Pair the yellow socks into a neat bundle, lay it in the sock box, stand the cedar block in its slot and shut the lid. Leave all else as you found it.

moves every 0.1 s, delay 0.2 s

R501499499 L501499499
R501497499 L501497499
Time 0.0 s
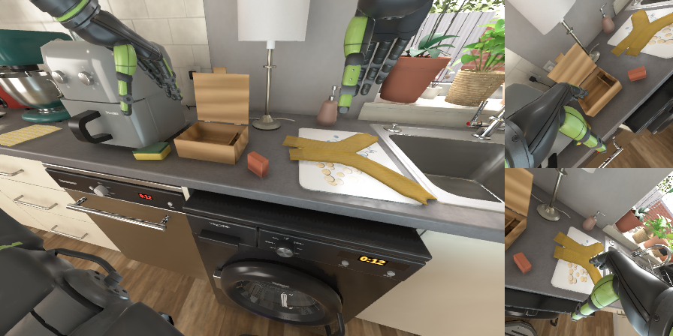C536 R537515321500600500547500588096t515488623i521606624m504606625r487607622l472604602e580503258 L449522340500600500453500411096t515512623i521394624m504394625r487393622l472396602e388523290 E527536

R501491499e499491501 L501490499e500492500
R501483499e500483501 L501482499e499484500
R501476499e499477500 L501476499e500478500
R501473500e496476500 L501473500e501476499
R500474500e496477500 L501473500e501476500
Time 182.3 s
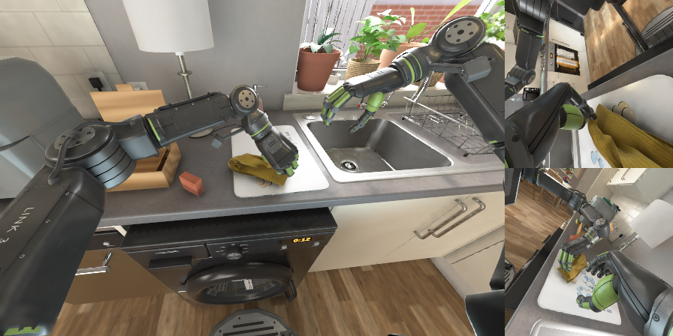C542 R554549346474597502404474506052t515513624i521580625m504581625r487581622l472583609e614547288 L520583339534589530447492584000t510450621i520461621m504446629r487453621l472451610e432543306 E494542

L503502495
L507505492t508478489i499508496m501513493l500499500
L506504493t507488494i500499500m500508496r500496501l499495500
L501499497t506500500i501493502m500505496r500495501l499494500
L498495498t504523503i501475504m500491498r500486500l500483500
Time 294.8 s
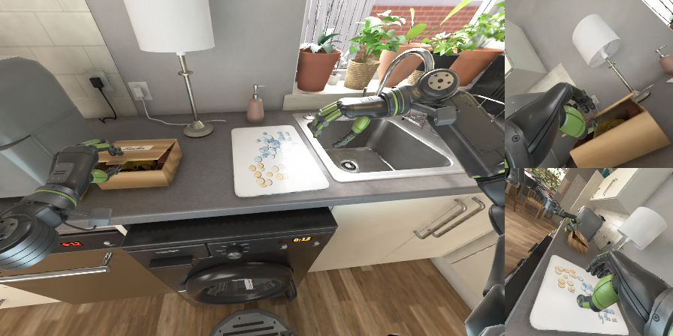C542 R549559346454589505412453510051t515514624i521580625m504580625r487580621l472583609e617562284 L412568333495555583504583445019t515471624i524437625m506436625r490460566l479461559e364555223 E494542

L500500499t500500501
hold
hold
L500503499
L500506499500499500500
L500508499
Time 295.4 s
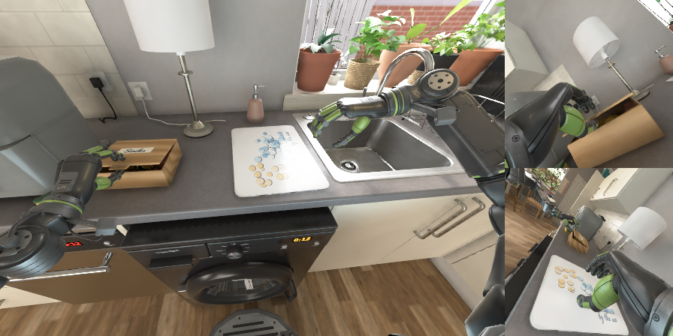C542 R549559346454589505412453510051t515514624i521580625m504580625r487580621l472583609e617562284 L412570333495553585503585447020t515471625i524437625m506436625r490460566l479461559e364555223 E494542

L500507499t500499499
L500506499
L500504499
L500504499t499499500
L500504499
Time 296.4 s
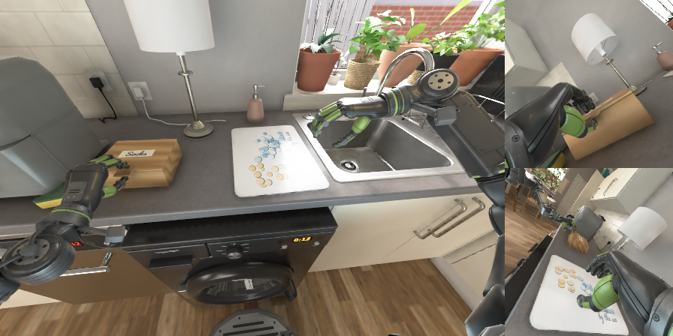C542 R549559346454589505412453510051t515514624i521580625m504580625r487580621l472583609e617562284 L412577332494553584504585447018t515470624i524437625m506436625r490460566l479461559e364555224 E494542

Lt501501500
Rt500495500i500505500m500505500r500505500l500505500 Lt501506500i500494500m500494500
Rt500483500i500517500m500517500r500517500l500515496 L499499495497500500500
Rt501478499i500524499m500522500r500525500l500520493 L499498491495500500500
Rt501482499m500519500 L499498489494500499500
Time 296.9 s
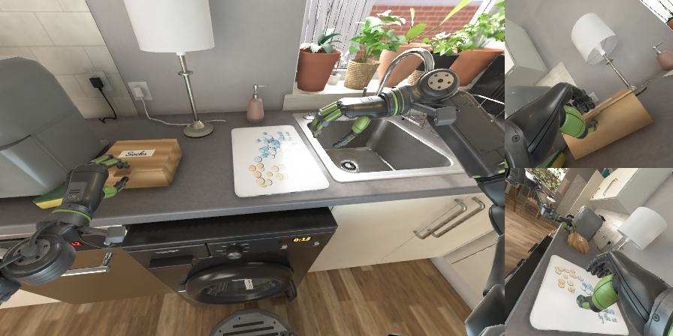C542 R549559346454589505412453510057t515511624i521583626m504583626r487584621l472587609e617562284 L412577332494554584504584446025t515473624i524433625m506433625r490460566l479461559e364555224 E494542

Rt500489499 L498500491494500499500t500506500i500494500m500495500
Ri500502499l500502499 L499500494496500500500t500507500i500494500m500494500
hold
Ri500501500
hold
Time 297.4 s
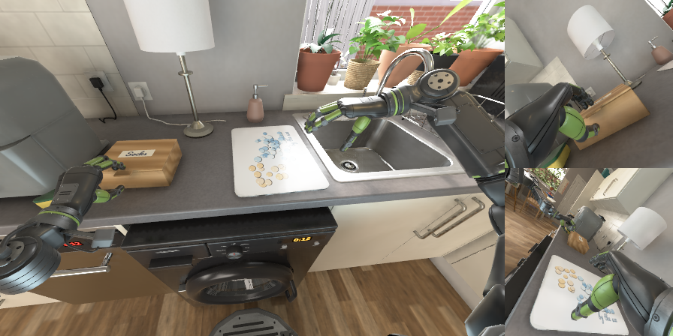C542 R549559346454589505412453510096t515488623i521605624m504606626r487606621l472604602e617562284 L411577328494561579504579439040t515481624i524426625m506426625r490460566l479461559e364556218 E494542

hold
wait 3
R501499500
hold
hold
R500500500
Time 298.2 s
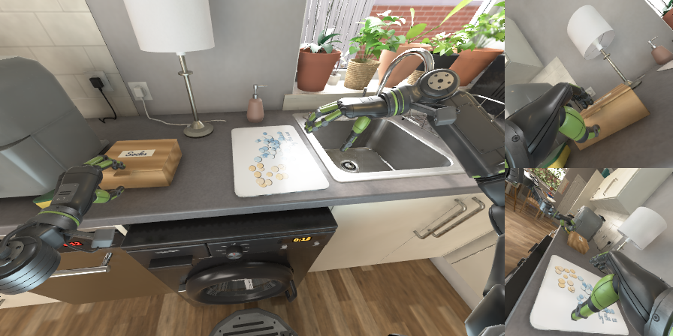C542 R549559346454589505412454510096t515488623i521606624m504606626r487606621l472604602e617562284 L411577328494561579504579439042t515482624i524425625m506424625r490460566l479461559e364556218 E494542

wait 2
L499494501495500499500
L498489503490500499500
L498487503488500499500
L499487502488501499500t500506500i500494500m500494500
L499483502488501499500
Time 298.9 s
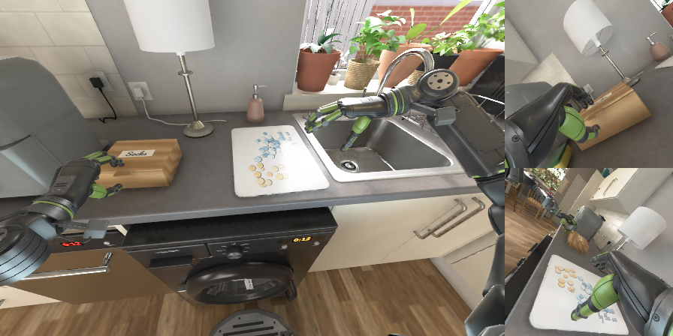C542 R549559346454589505412453510096t515488623i521606624m504606626r487606621l472604602e617562284 L410575329495569573505573432042t515482624i524425625m506424625r490460566l479461559e364556218 E494542

L499479501488501499500
L500478501487502499500
L500479501487503499500
L500478501488502499500
L502478500488502499500t500505500i499494500m500495500
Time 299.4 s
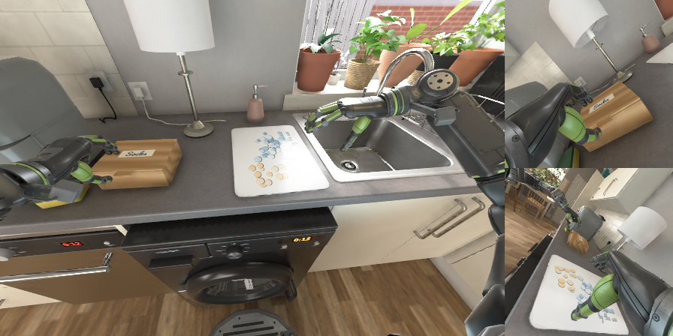C542 R549559346454589505412453510096t515488623i521606624m504606626r487606621l472604602e617562284 L410565329498583555504555417054t515488624i524419625m506419625r490460566l479461559e364553223 E494542

L511477500487504500500t500517500i499483500m500483500
L520476500487505500500t501519500i500480500m500476500
L524476500488506501500t500517499
L525476500488506501500
L525476499488506501500t500504499i500496499m500498500e511470529
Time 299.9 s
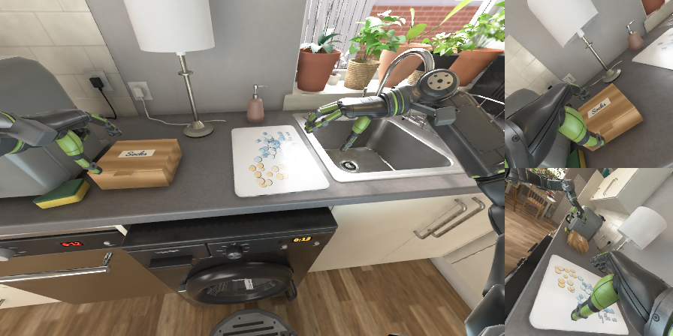C542 R549559346454589505412454510096t515488623i521606624m504606626r487606621l472604602e617562284 L416554329501594534498534406092t516506624i524399626m507398625r490460566l479461559e364544235 E494542

L525477499488506501500
L526476499488505501500
L525478499489505500500
L515486499493503500500
hold
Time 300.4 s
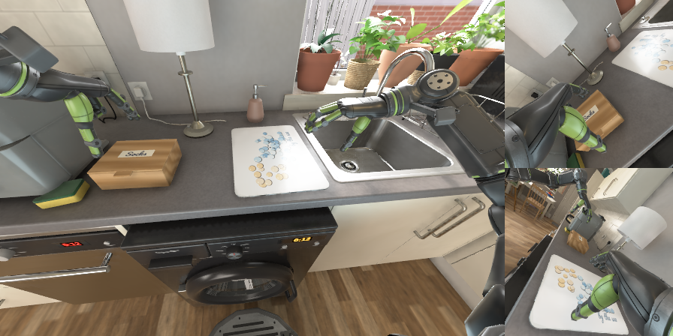C542 R549559346454589505412454510096t515488623i521606624m504606626r487606621l472604602e617562284 L429542328501599512487512402096t515512623i524394624m507393625r490460566l479461559e371529251 E494542

R499498498 L499499498
L499499498
hold
hold
hold
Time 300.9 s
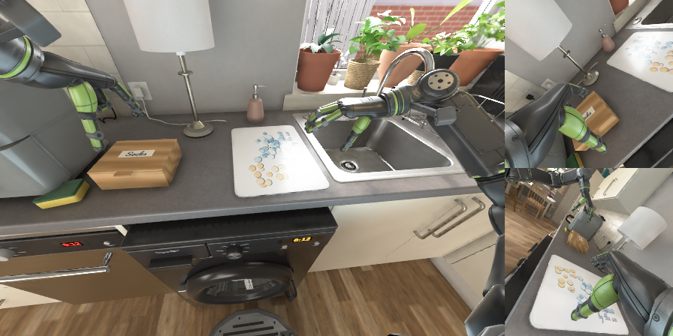C542 R549559346454589505412453510096t515488623i521606624m504606626r487606621l472604602e617562283 L432540327502600508485508401096t515512623i524394624m507393625r490460566l479461559e374525255 E494542

hold
hold
hold
hold
hold
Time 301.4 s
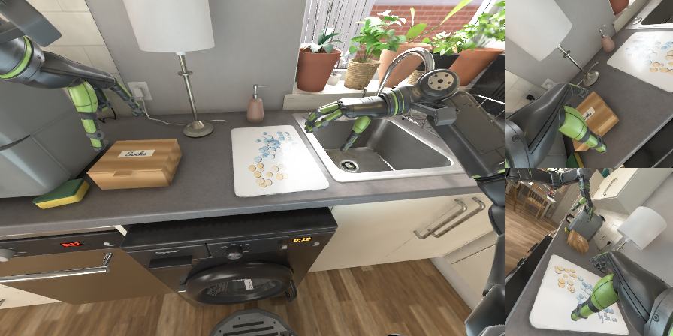C542 R549559346454589505412453510096t515488623i521606624m504606626r487606621l472604602e617562283 L432540328502600508485508401096t515512623i524394624m507393625r490460566l479461559e374525255 E494542

hold
hold
hold
hold
hold
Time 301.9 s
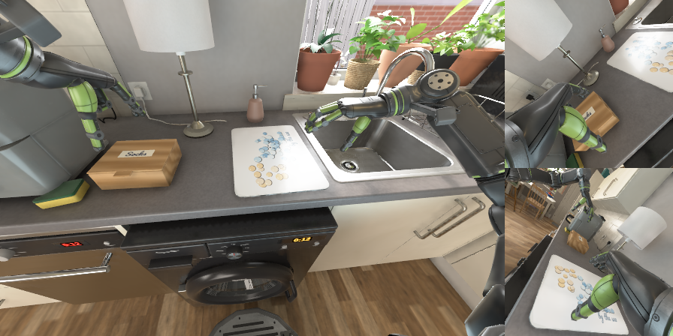C542 R549559346454589505412453510096t515488623i521606624m504606626r487606621l472604602e617562283 L432540328502600508485508401096t515512623i524394624m507393625r490460566l479461559e374525255 E494542

done
